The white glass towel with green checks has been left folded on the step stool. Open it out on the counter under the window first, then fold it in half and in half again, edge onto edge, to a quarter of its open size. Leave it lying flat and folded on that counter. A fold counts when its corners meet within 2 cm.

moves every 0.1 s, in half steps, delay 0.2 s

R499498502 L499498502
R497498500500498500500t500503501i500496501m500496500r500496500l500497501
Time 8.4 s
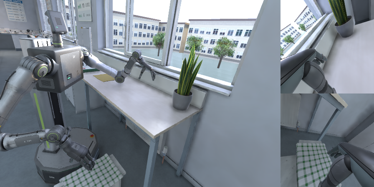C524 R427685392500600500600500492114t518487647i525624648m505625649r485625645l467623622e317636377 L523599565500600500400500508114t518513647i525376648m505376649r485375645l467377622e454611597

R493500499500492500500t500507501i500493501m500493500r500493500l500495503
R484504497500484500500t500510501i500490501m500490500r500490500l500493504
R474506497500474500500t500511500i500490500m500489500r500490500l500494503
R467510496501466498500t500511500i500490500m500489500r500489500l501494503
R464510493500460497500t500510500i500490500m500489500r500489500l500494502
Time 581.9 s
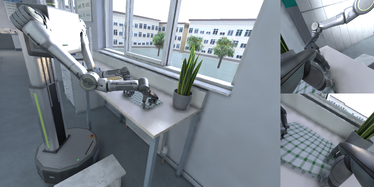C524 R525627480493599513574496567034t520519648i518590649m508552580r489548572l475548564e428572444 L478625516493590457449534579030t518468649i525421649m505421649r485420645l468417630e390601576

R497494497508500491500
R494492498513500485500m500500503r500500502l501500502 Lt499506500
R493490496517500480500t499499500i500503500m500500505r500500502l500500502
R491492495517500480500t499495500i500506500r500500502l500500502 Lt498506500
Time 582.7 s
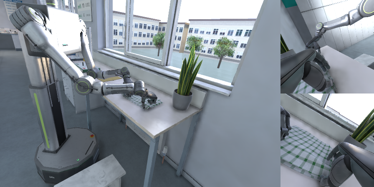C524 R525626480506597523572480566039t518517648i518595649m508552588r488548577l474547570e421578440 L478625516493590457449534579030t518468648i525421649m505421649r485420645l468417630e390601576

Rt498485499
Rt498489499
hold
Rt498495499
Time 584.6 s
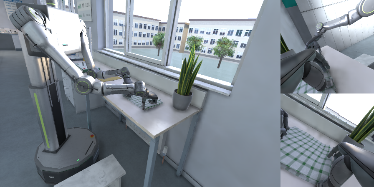C524 R526625478506597524572480566058t517504648i518608649m508552589r488548578l475546571e423577439 L478626516493590457449534579030t518468648i525421649m505421649r485420645l468417630e390601576

R499490502
R499482502
R499480504497500503500t500499500
R503480513489498509500t501499500
R506484524482496516500
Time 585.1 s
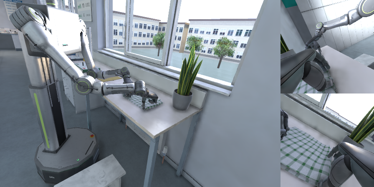C524 R526624478506597524572480566057t517505648i518608649m508552589r488548578l475546571e423577439 L478626516493590457449534579030t518468648i525421649m505421649r485420645l468417630e390601576

R510488532474494522500
R507494535471494525500
R507494535471496525500
R506496531474496522500
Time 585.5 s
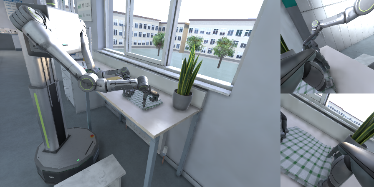C524 R527621481498599515572492569058t518504648i518608649m508552589r488548578l475546571e428572443 L478626516493590457449534579030t518468648i525421649m505421649r485420645l468417630e390601576

R503502521482496516500 Lt499504500
R501508511488498508500
R497510503
R497508503497500500500 Lt498505501
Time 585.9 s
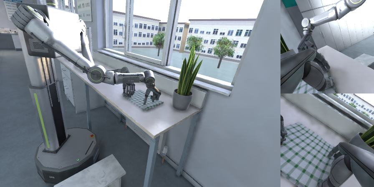C524 R528621486483599499570513570058t518504648i518608649m508552589r488548578l475546571e438561451 L478626516493590457449534579030t518468648i525421649m505421649r485420645l468417630e390601576

hold
hold
hold
hold
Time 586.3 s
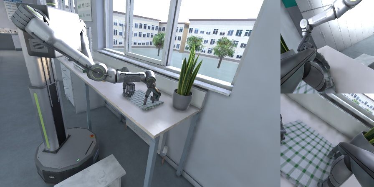C524 R528623486482598496570516570058t518504648i518608649m508552589r488548578l475546571e439559453 L478626516493590457449534579030t518468648i525421649m505421649r485420645l468417630e390601576

R496500499
hold
R497500500
hold
R497498500
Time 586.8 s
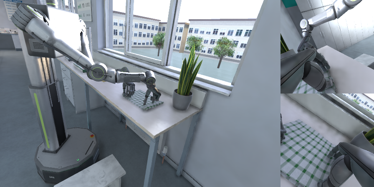C524 R528624486482598496570516570058t518504648i518608649m508552589r488548578l475546571e439559453 L478626516493590457448534579030t518468648i525421649m505421649r485420645l468417630e390601576

hold
hold
Lt498504501
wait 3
R496498499
R496500499
hold
hold
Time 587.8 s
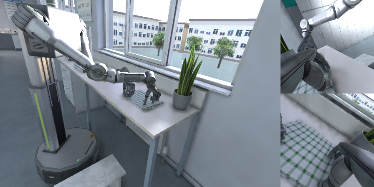C524 R528624486482598496570516570058t518504648i518608649m508552589r488548578l475546571e439559453 L478626516493590457449534579029t518468648i525421649m505421649r485420645l468417630e390601576

hold
Lt499505501
R497498500
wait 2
R500498497
R501498496
R502498491
R501498493 Lt498505501
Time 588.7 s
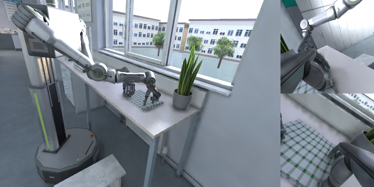C524 R528624486482598496570516570058t518504648i518608649m508552589r488548578l475546571e439559453 L478626516493590457449534579030t518468648i525421649m505421649r485420645l468417630e390601576

R499498494
hold
hold
hold
